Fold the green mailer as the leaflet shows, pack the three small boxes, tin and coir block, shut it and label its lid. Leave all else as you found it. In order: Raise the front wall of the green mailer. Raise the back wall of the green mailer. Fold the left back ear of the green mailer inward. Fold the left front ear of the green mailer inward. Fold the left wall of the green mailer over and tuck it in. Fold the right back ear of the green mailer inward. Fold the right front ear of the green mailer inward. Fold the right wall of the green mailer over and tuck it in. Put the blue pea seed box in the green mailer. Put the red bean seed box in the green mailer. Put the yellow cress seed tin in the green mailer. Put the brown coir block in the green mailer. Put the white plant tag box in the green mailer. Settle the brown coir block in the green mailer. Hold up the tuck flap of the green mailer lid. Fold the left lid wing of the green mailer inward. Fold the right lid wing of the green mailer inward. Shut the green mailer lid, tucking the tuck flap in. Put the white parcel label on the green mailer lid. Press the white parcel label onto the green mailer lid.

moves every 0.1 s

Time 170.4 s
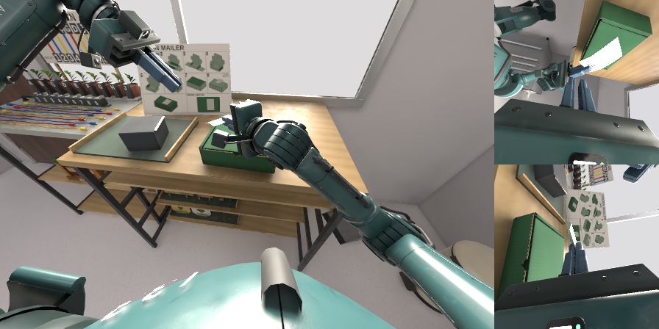C543 R484547351448519583490402516000e570582289 L461527346566574489516500599008e388525300 E508543

R520502506502529500500e473507499 L497532540503501515500
R518503506502528500500e471505500 L496531540504500516500
R517507506502528500500e471504500 L497531540504500516500
R515511505502529500500e470503499 L497530540503500516500
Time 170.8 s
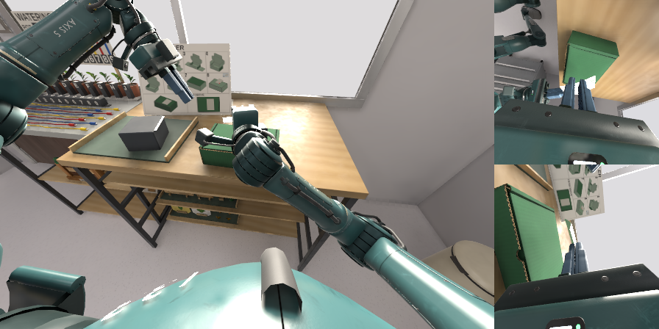C543 R492549354486516598498401516000e559585289 L460540363548587491517500598008e399523309 E508543

R512514503502527500500e471501499 L496530540503501516500
R507516502502520500500 L496530540504501516500
R504519501501513499500 L496528537504500515500
R501520500500507499500 L498517523503500509500
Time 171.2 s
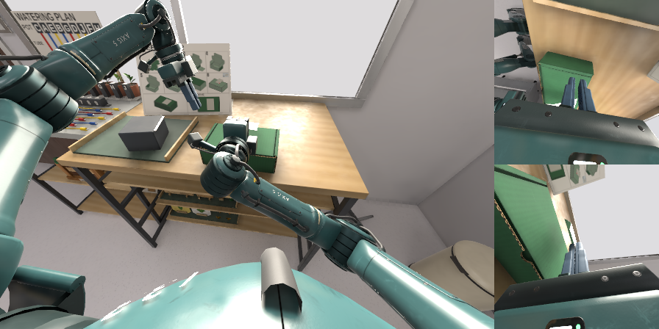C543 R496556355517514598502401514000e550586287 L458553380527596494518501598008e415522317 E508543

R500518500 L499505509
R499511500 L499500502501500501500
hold
hold
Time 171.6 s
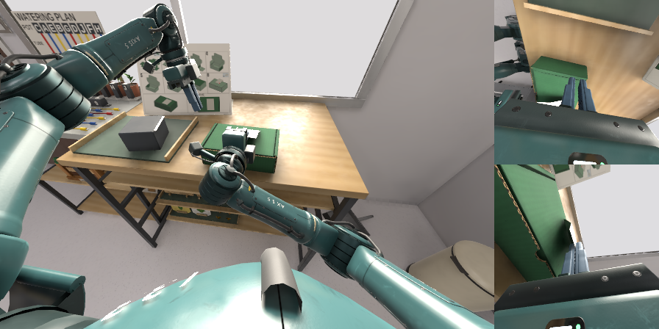C543 R495561355519514597502401514000e550589285 L458554382524597495519500598008e418522318 E508543

hold
hold
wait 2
L499500501
hold
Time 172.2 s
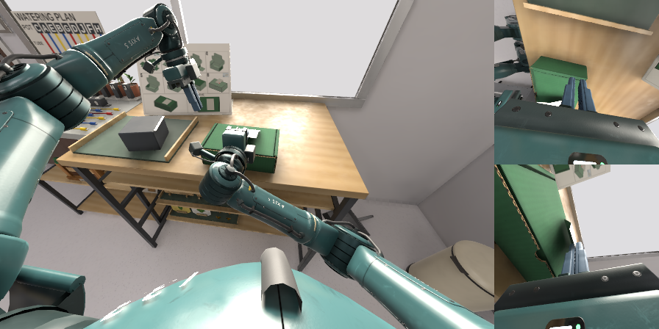C543 R496561355519514597502401514000e550588285 L458554382524597496519500598008e418522318 E508543

hold
hold
R502506501500499500500 L519501496
R503513502e509503497 L538502492
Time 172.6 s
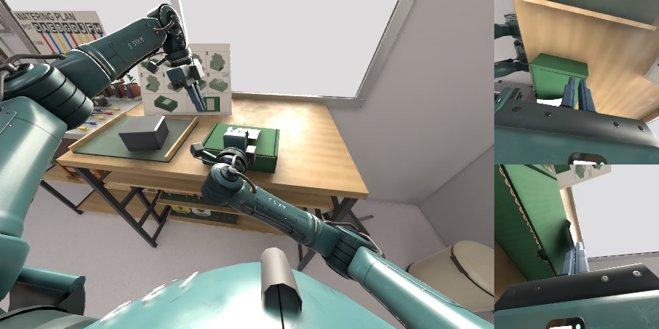C543 R496562355518514597502401514000e551589285 L463555381524597496519500598008e419522318 E508543

R503516502e509504497 L547503490
R502514502500499500500 L545502490
R501508501 L544502490
L545502490
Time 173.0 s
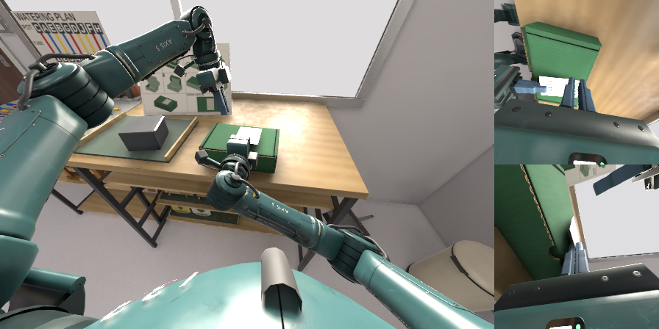C543 R497567356517514598502401514000e554590284 L483555377523597496519500598008e427522320 E508543

R500500500 L545502490
L543505491
L535516493
L524527495
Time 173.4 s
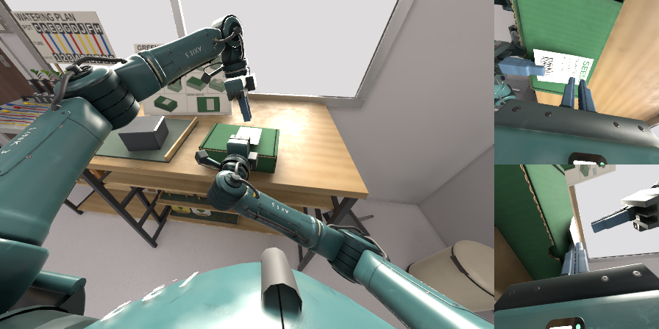C543 R497567356517514598502401514000e554590284 L499560374523597495519500598008e437523322 E508543

L512529497
L504524499
L500515500
L499509500
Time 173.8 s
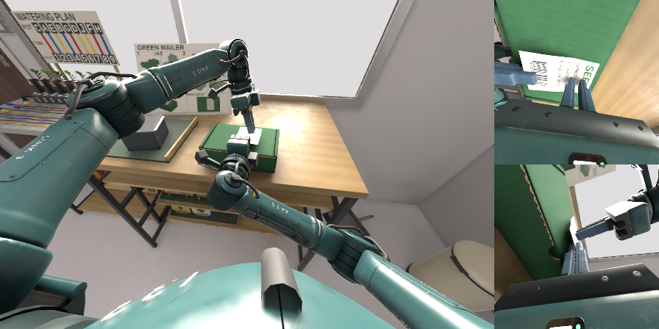C543 R497567356517514598502401514000e554590284 L501569373524597496519500598008e437528322 E508543

L499506500
R500500500500500500514 L499507500
R500499500500500500512
R500497497
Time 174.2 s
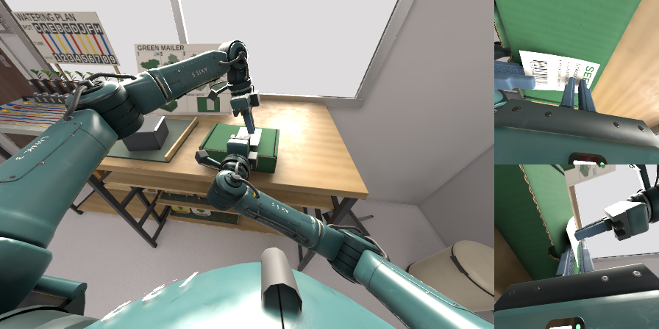C543 R497567356517514598502401514012e554590284 L501570373524597496519499598008e437529323 E508543

R500493482e496508492
R503489468e494514484
R514481468e497515483
R526475476500500500507e503511487 L500505500
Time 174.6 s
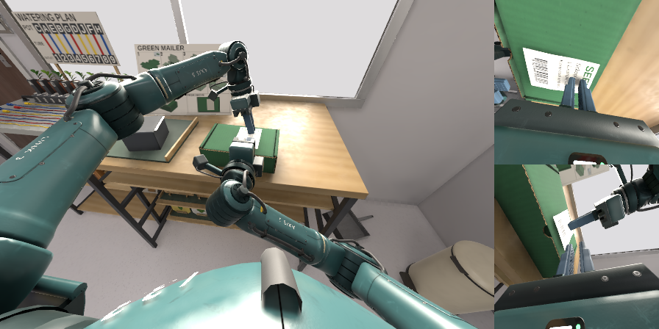C543 R501560344517514598502401514012e552595279 L501570373524597496519499598008e437529323 E508543

R536476483 L499500498
R541481487500501500509 L499494494
R544485490e529501496 L499494482
R543488491e531500495 L498498472
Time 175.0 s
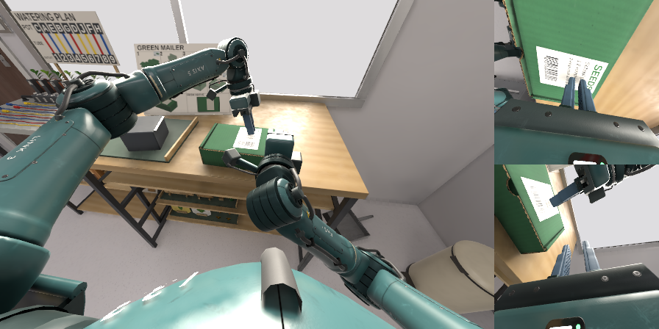C543 R519552338517514598503401514024e561597276 L501568368523597496519500598008e434528322 E508543

R528492495 L498508478
R511498499 L499512490
R502500500 L499503496
R500500500500500500500 L498495493499500500500
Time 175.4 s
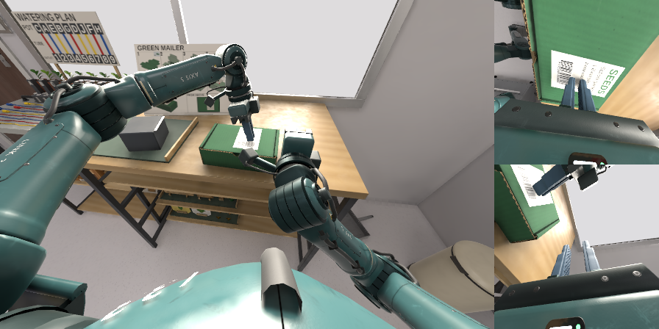C543 R524551337517514598502401514024e566597274 L501570363524597496519500598008e428529321 E508543

L497494482e487495497
L495498473e480495495
R500500500 L496507479e484501496
L498512492e494505499
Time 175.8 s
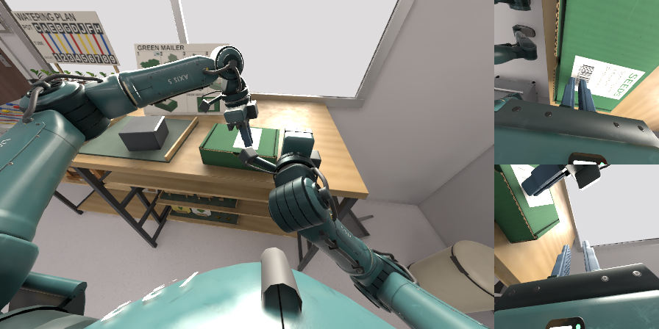C543 R524551337517514598502401514024e566597275 L499570354524597496518499598008e422528320 E508543

L501503498e500501500
L504494499e505497501
L512493498
L519497497
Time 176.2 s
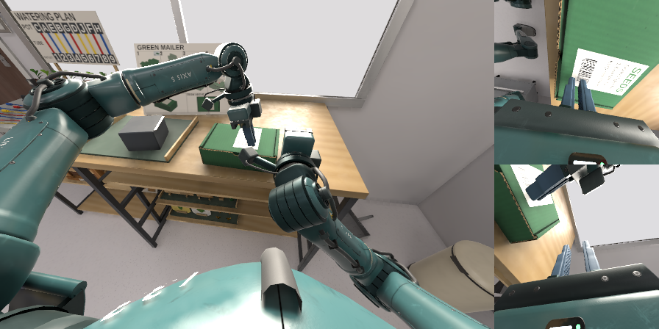C543 R524551337517514598502401514024e566597275 L502568354524597496518500598008e424527320 E508543

L515508497
L506513499
L501502502
L502494506
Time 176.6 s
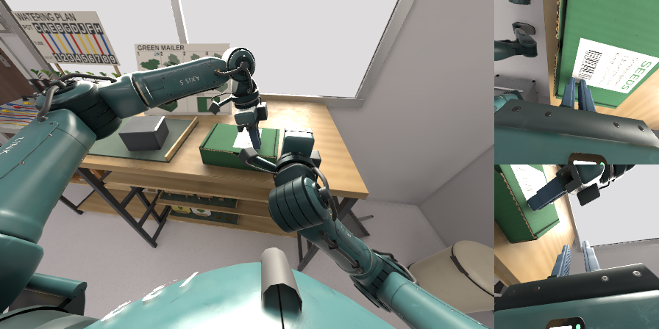C543 R524551337517514598502401514024e566597275 L505570354524597496519500598008e427528321 E508543

L504493519
R500500500 L505497527
L504507521
L502513509
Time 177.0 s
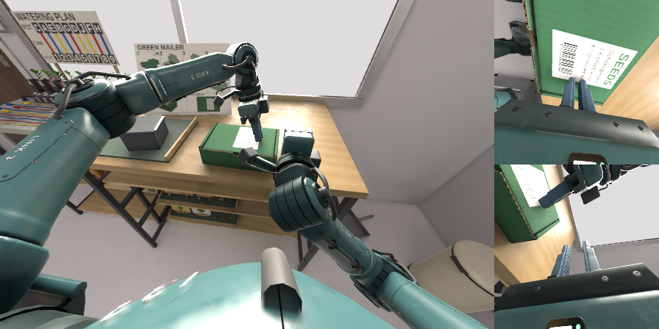C543 R524551337517514598502401514024e566597275 L507570362524597495519500598008e433528322 E508543

L500510502
hold
hold
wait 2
R500501503
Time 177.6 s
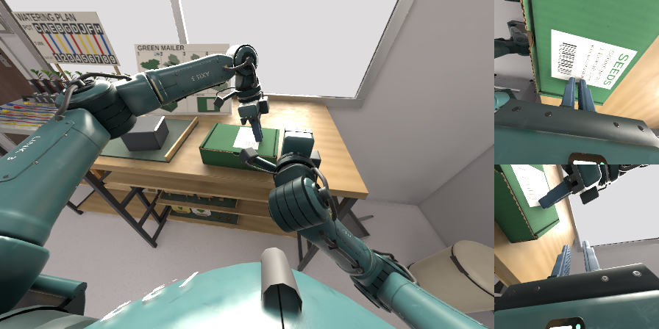C543 R524551337517514598502401513024e566597275 L507570362524597496519499598008e433528322 E508543

hold
hold
hold
L500501503
L501494507
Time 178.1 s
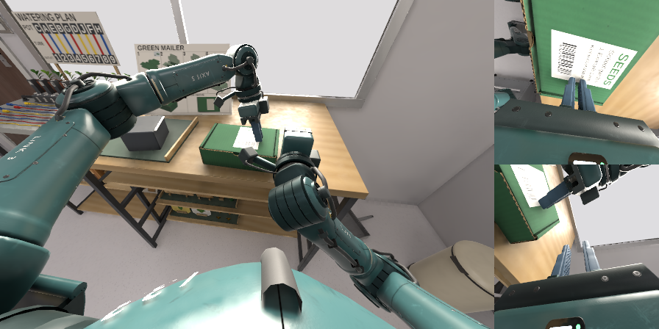C543 R524551338517514598502401513024e566597275 L507570363524597496519500598008e434528322 E508543

L504493519
L505496527
L504507521
L501512509
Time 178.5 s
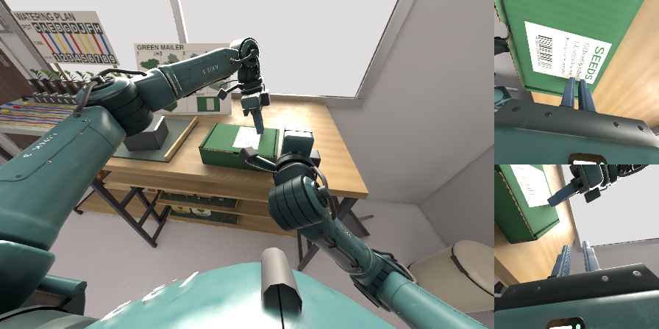C543 R524551338517514598502401514024e566597275 L509569371524597495519500598008e442527322 E508543

L497502503
L491495503
L475494506
L463497506
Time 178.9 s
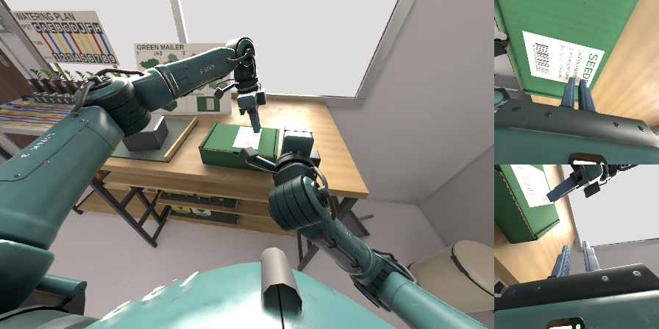C543 R524551338517514598502401514024e566597275 L504568373524597496519500598008e439527322 E508543

L471507505
L488512502
L498502498
L498495494
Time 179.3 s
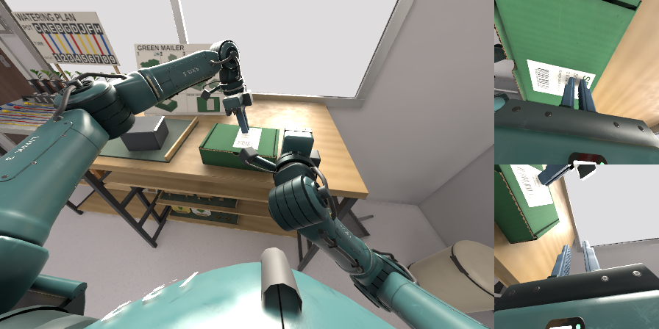C543 R524551338517514598502401513024e566597275 L496569374524597496519499598008e432528322 E508543

L496494482
L495498473
L496508479
L498512491
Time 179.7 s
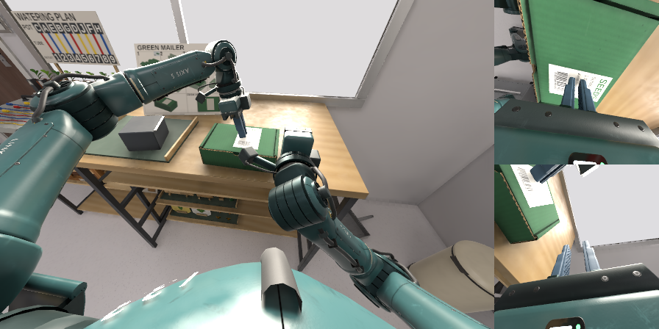C543 R524551338517514598502401514024e566597275 L494569365524597496518499598008e425529321 E508543

L499502496
L499495492
L497494481
L495498473
